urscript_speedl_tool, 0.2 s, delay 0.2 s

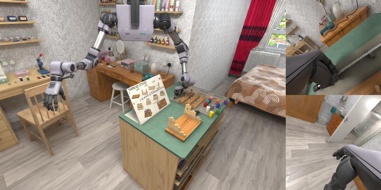R -505 501 760, 0 100 0, -5 0 -100, 96, tips 15 -12 123, 26 105 124, 5 106 125, -16 106 122, -40 102 103. L 376 739 1308, 0 100 0, 74 0 -67, 3, tips 15 -37 124, 21 -54 126, 5 -55 125, -12 -41 58, -27 -38 54. Base. Camera 1510, 1 49 87, 100 -2 0

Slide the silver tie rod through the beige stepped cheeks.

speedl(in_tool([0.000, 0.000, 0.000, 0.00, 0.00, 0.00]), a=5) # right
rq_move(0) # right
set_thumb([0.000, 0.000, 0.000]) # right
set_index([0.000, 0.000, 0.000]) # right
set_middle([0.000, 0.000, 0.000]) # right
set_ring([0.000, 0.000, 0.000]) # right
set_little([0.000, 0.000, 0.000]) # right
speedl(in_tool([0.000, 0.001, -0.128, 0.00, 0.00, 0.00]), a=5) # left
rq_move(255) # left
set_thumb([0.000, 0.000, 0.000]) # left
set_index([0.000, 0.000, 0.000]) # left
set_middle([0.000, 0.000, 0.000]) # left
set_ring([-0.001, -0.005, -0.005]) # left
set_little([0.000, -0.003, -0.005]) # left
set_base([0.000, 0.000, 0.00])
